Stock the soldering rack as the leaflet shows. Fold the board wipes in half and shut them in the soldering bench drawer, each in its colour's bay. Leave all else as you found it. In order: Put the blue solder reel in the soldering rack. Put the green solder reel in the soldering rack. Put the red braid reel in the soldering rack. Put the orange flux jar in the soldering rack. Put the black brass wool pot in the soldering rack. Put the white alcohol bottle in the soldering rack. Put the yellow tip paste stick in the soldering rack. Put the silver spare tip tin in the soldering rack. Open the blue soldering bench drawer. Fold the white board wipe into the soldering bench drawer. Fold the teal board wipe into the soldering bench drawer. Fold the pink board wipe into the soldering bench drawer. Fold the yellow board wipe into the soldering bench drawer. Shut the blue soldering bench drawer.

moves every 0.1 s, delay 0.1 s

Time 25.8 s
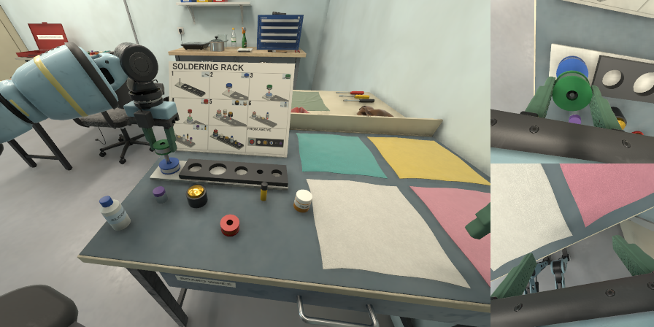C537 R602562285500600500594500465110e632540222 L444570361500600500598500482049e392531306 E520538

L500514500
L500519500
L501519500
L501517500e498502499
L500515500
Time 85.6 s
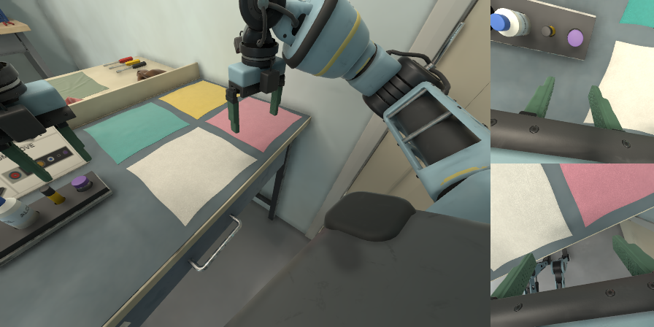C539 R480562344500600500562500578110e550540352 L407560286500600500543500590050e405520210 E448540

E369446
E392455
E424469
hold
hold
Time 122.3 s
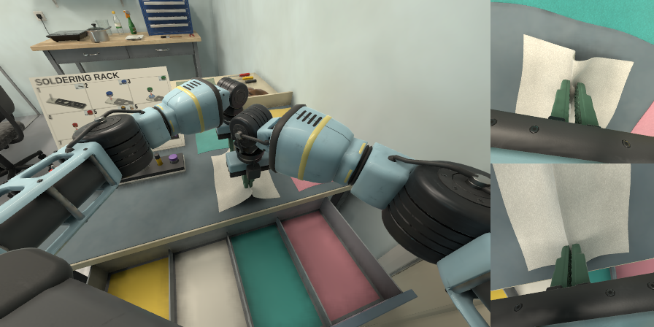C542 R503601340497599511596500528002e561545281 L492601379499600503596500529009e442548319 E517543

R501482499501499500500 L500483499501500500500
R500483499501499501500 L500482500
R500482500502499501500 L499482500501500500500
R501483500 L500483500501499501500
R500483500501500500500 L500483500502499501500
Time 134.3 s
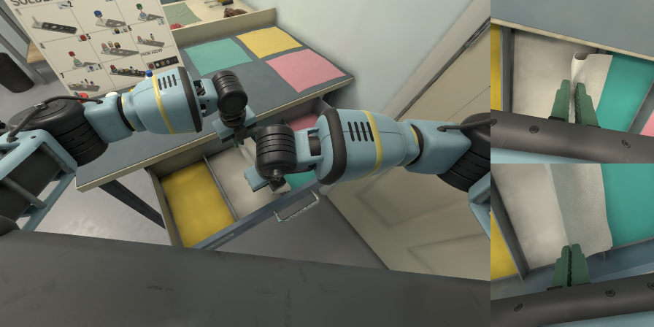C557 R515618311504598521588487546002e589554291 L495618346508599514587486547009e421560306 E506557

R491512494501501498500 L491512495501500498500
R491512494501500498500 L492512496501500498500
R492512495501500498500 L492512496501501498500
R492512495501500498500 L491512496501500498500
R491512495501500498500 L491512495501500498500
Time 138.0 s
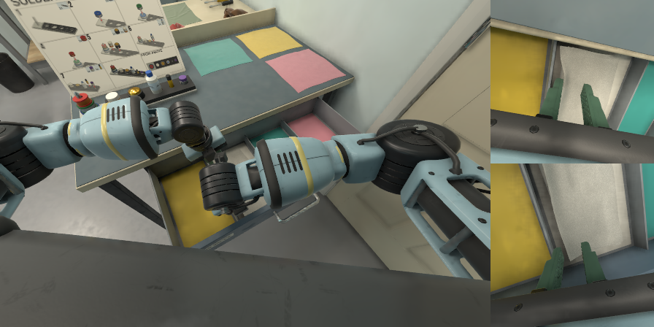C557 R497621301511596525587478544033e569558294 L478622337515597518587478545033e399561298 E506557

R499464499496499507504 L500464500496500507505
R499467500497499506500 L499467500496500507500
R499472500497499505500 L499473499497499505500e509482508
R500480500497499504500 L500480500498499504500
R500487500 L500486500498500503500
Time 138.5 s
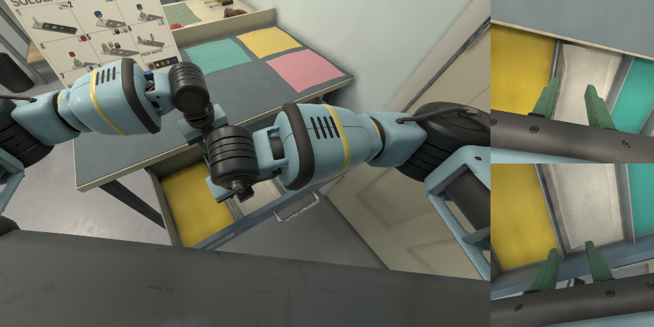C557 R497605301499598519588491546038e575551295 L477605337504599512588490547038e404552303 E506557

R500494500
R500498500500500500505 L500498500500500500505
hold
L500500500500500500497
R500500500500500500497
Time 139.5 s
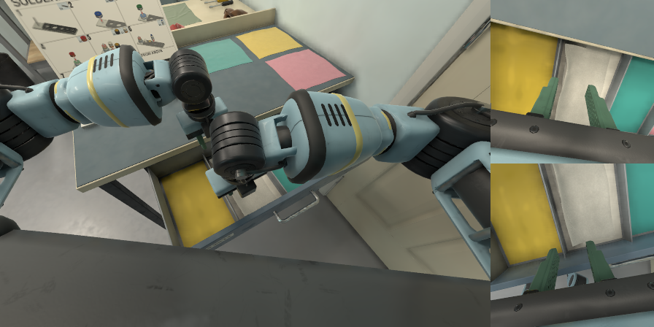C556 R497602301498598519588492547040e576551295 L478602337502599511588493547040e405551304 E506557

B529486500
B540481500
B548478500
B554475500
B556474500
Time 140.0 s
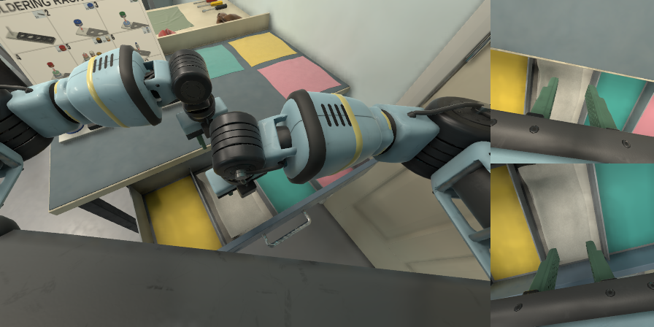C557 R497602301498598519588493547040e574550292 L478603336502599511588493547040e403551300 E506557

B556474500
B554475500
B548478499
B540482499
B530486500
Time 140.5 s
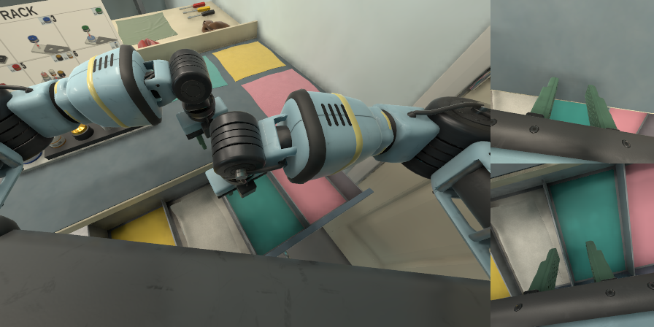C557 R497602301498598518588493547040e575550294 L477603336502599511588493547040e404551302 E506557

B518491501
hold
hold
hold
hold
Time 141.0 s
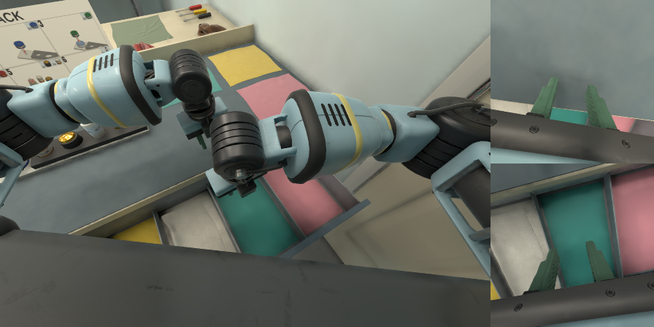C556 R497602301498598519588493547040e576551295 L478602337502599511588493547040e405551304 E506557

hold
hold
hold
R500500500500500500504 L499500500500500500505
R502499504 L498500504501500501500
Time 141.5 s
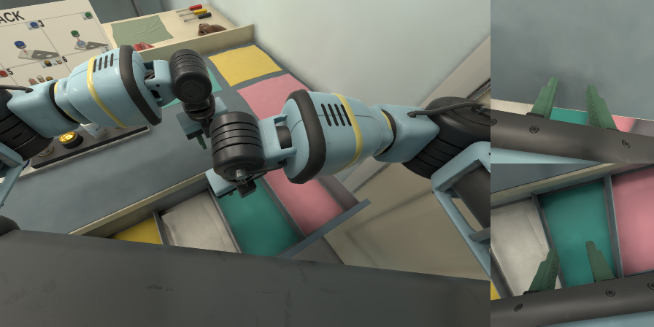C557 R497602301498598519588493547044e575551295 L477603337502599511588493547045e404551303 E506557

R505498508 L496500509501500501505
R508497513 L493499516502500502500
R511497518500500501500 L490500522504499503508
R514496525499500501500 L488500529505500504500
R517495529499500501503 L485499535505500504511
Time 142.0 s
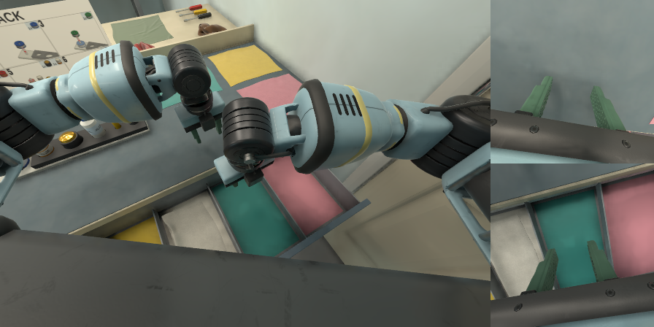C557 R502601309497598518588494547044e581549294 L473602346498599516588494547056e405550304 E506557

R521493534499500501500 L482498541507499505500
R522493538499499502504 L480498544508499506510e507492504
R523492540 L479498546508500506500e508492504
R523492541500500502503 L479498547508500506511e511494505
R522492540500500502500 L480498547508499506500
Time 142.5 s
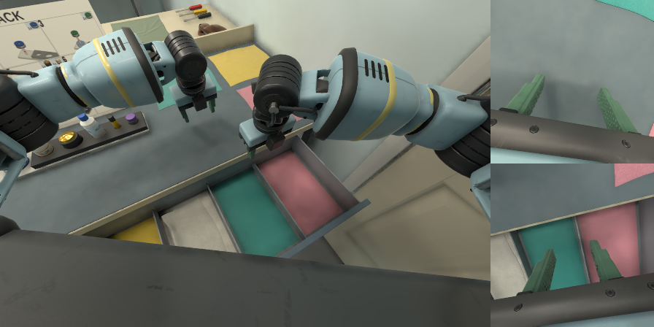C557 R514597329494598516588497548053e589546292 L463601370488595529588497548088e410547306 E506557

R523493540 L480497547508499506509
R522493538499500501500 L481497544508500506500
R521493534499500501503 L482499541507500505503
R516494526500500501500 L484502535506500504500
R511496518 L487505528505500503500
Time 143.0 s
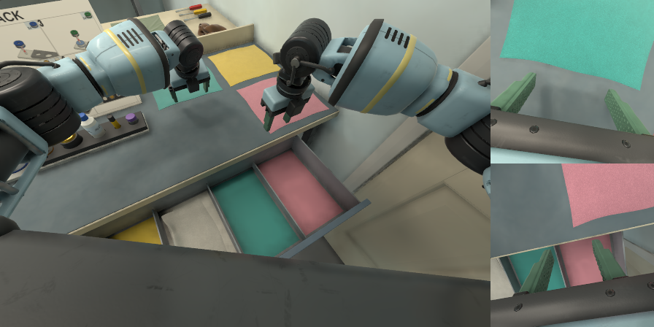C557 R525593348492599515588500548056e590544292 L453601393479589540588500548100e420547308 E506557

R507498512 L489509522504500502500
R504499507 L491511518
R502499504 L493511512502500501500
R501499502 L497508507
L498507504
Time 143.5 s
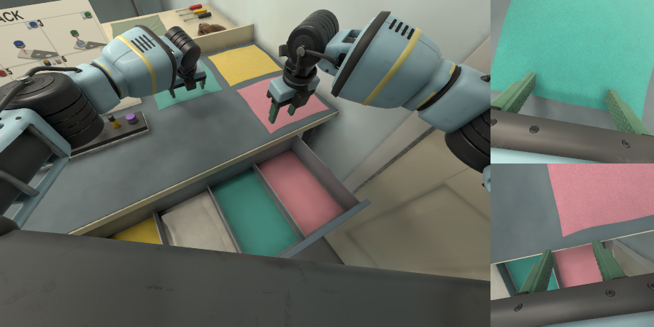C557 R528592352492599515588500548056e589544292 L448606401476587543588500548100e426550309 E506557

L500507502
L500507500
L500506500
L499504500
hold
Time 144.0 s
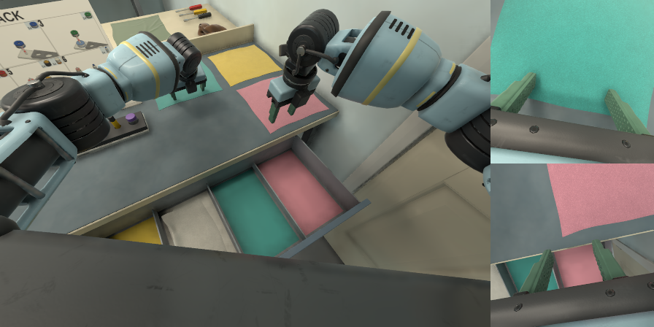C557 R528592352492598515588500548056e589544292 L448608402476587544588500548100e428551309 E506557

hold
L503503494e494497500
L507502488
R500500501 L510502481499500499500
L512502478497500498500
L513502477
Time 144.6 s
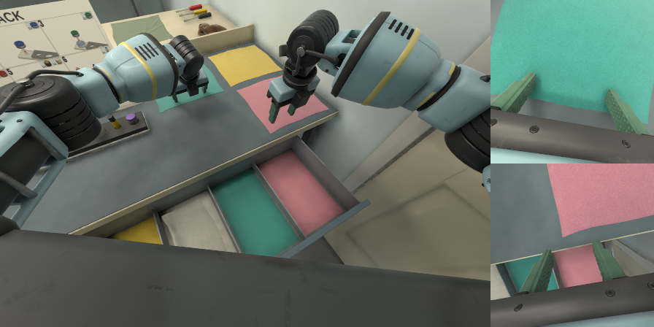C557 R528592352492599515588500548056e589544292 L451608396476587544588500548100e422550308 E506557

L513502477497500498500
L513502476496500498500
L513502477496499498500
L513502477496499498500
L513502477496500498500
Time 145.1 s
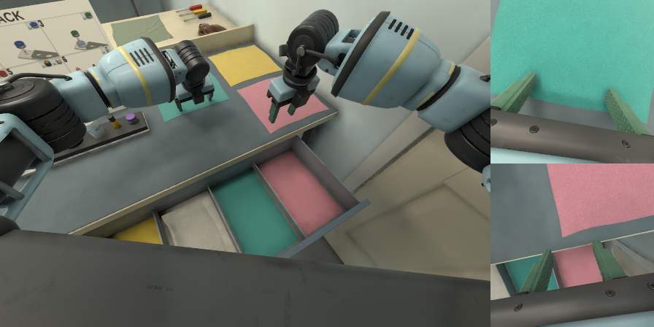C557 R528592352492599515588500548056e589544292 L458608385479590539588500548100e417551307 E506557

L513502477497500498500e494499499
L513502477497500498500e495498499
L513502477496500498500
L513502477496500498500
L513502478497499498500
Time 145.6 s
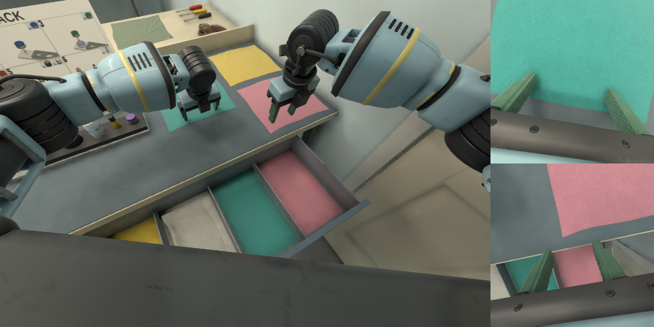C557 R528592352492599515588500548056e589544292 L465609372482592534588500548100e414551307 E506557

L513502477497500498500
L513502477496500498500
L513502477496500498500
L513502477497500498500
L513502476497500498500e499500500
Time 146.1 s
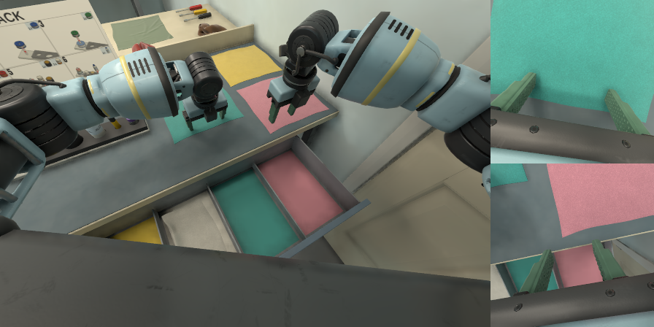C557 R528592352492599515588500548056e589544292 L471609361484594530588500548100e413552306 E506557

L513502476497499498500
L513503476496499498500
L513503477496500498500
L513502477497500498500
L513502476497500498500
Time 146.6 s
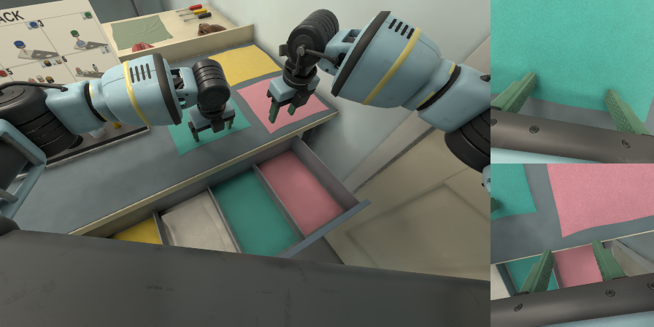C557 R528592352492599515588500548056e589544292 L477609350486596525588500548100e414552306 E506557

L513502477497500498500
L511502481497500498500
L509502486
L505502492
L502502496
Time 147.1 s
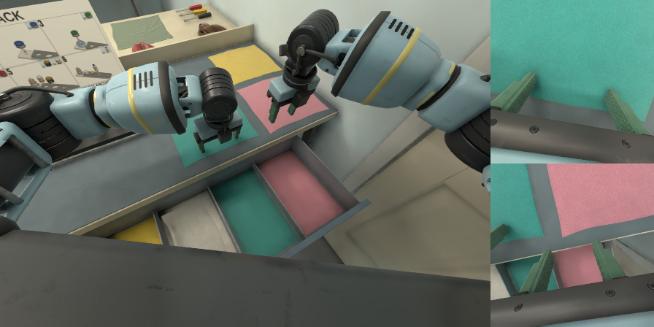C557 R528592352492599515588500548056e589544292 L482609340488597522588500548100e415554306 E506557

hold
hold
L501496499498500499500
L500489500e499492501
L499482503498499499500e497488501
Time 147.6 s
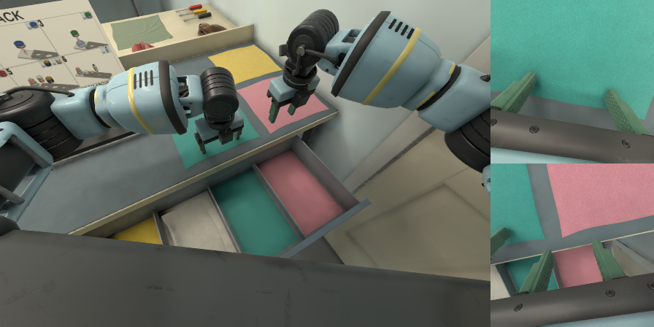C557 R528592352492599515588500548056e589544292 L482607340489597520588500548100e415553306 E506557

R497501499 L496479507497500498490
R488502496498500500500 L491482516495500497500
R478502493497500499500 L486488526495500497484
R471503491497501498500 L482491535494501497500
R469503490497501498500 L479492539493502496488
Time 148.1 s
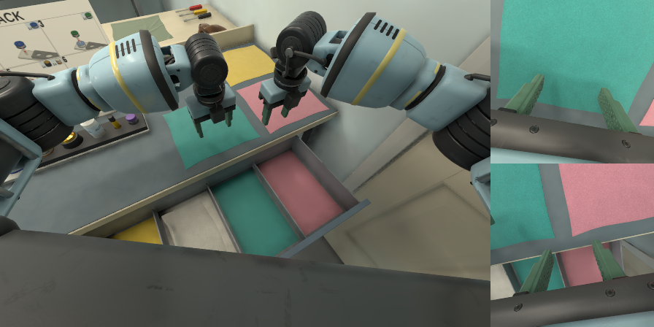C557 R520593349493599512588500547056e583544294 L477599351494599512588500548079e413548307 E506557

R467504490497501498500 L478491540493501496500
R466504490496501498500 L478492539494501496493
R464504490497501498500 L481494536495501497500
R462503491498501499500 L484498531496501498500
R460503492 L489500522
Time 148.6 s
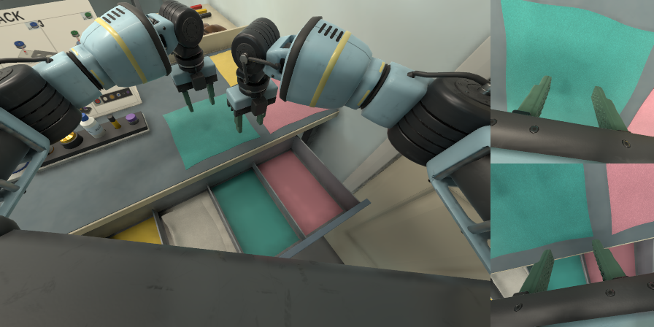C557 R498595344497600506589500545056e565544297 L466595372501600499589500546059e421546309 E506557

R461502493 L493501516500500500497
R466502494 L495501511
R473502495 L496501509
R480501497 L498501506
R487500498 L499501504
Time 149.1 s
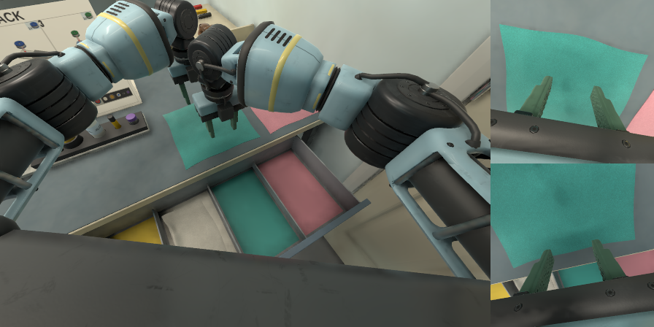C557 R484596342497600506589500545056e550544296 L464596377501600500589500546056e426545310 E506557

R493500499 L499501502
hold
hold
hold
R500505501 L500505500
R500510501500499500500 L499511501500499500500
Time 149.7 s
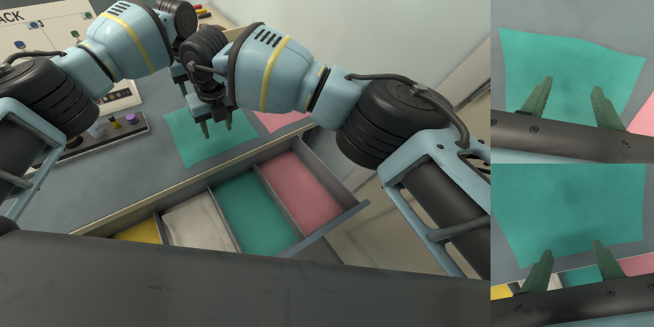C557 R482596341497600506589500545056e548544296 L463596377500600500589500546056e426545310 E506557

R500516502 L498516502
R499519502500498500500 L497519502500498500500e501505500
R499519501 L497519501
R499515501500499500500 L498515500500499500500
R499511501 L499511500
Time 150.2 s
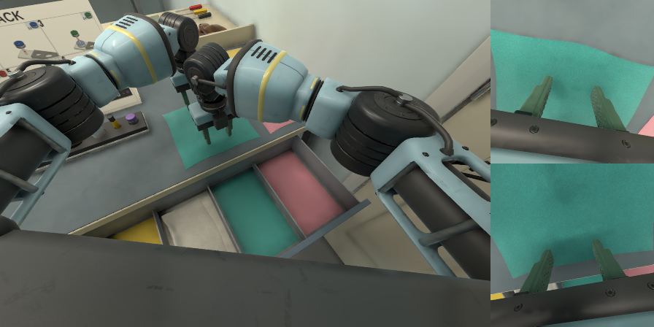C557 R482605342497600506588500547056e547548295 L462605378501600500588500548056e427548309 E506557

R499508501 L500508501
R500506501 L500506501
R501505500 L500506500
R501505500 L500506500
R500505500 L500506500
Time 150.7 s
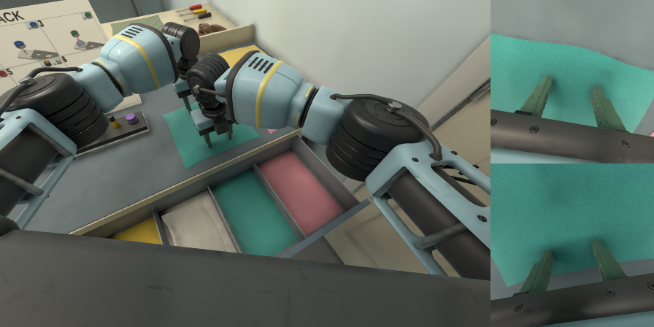C557 R482609342497600506588500548056e546550295 L462609378500600500588500548056e428550309 E506557

R500504500
hold
hold
R500503500500500500494 L500503500500500500494
hold
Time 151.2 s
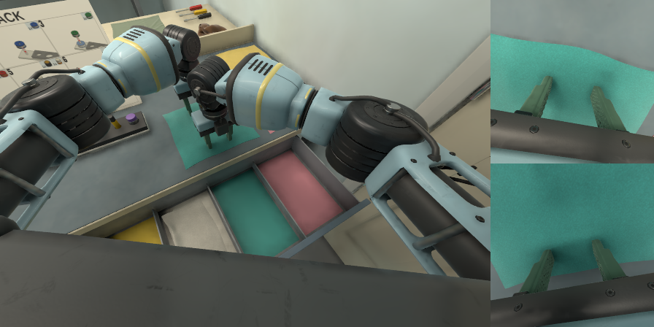C557 R482609343497600506588500548051e546550295 L462610378500600500588500548051e428550309 E506557

hold
hold
R500503500500500500494 L500503500500500500494
hold
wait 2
R500503500499500500495 L500503500499500500495
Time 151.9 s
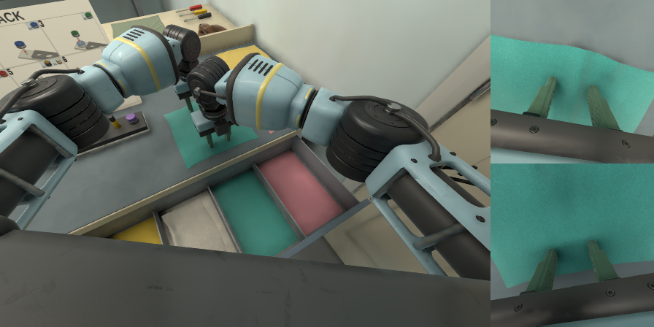C557 R482609343497600507588500548045e546550295 L462610378500600500588500548045e427550309 E506557

hold
hold
hold
R500503500500500500494 L500503500500500500494
hold
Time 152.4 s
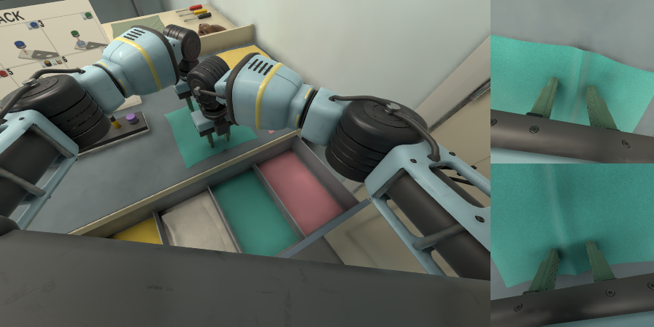C557 R482609343497600506588500548035e546550295 L462610378500600500588500548035e428550309 E506557

hold
hold
R500503500500500500495 L500503500500500500495
hold
hold
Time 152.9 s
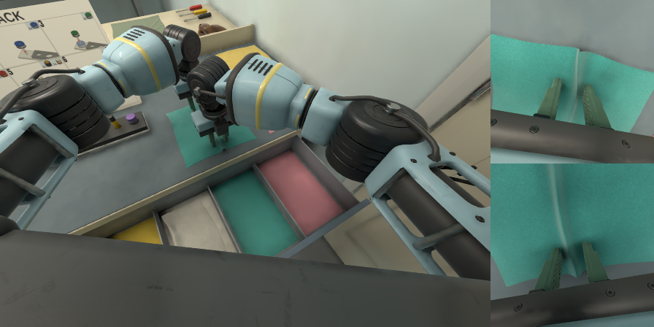C557 R482609343497600506588500548030e546550295 L462610378500600500588500548031e428550309 E506557

hold
R500503500500500500494 L499503500499500500494
hold
hold
hold
R500503500499500500495 L500503500500500500495
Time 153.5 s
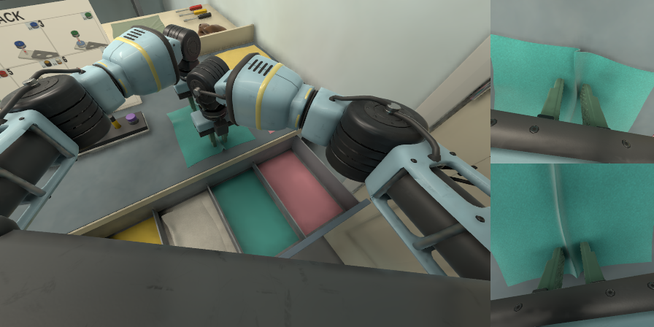C557 R481609343497600506588500548020e546550295 L462610378500600500588500548021e428550309 E506557

hold
hold
hold
R500503500500500500494 L499503500500500500494
hold
hold
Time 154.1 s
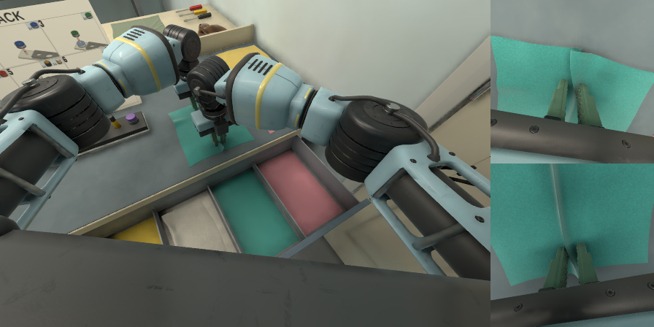C557 R482609343497600506588500548015e546550295 L462610378500600500588500548015e427550309 E506557

hold
R500503500500500500495 L500503500500500500495
hold
L499503500
hold
R500503500500500500497 L499503500499499500497
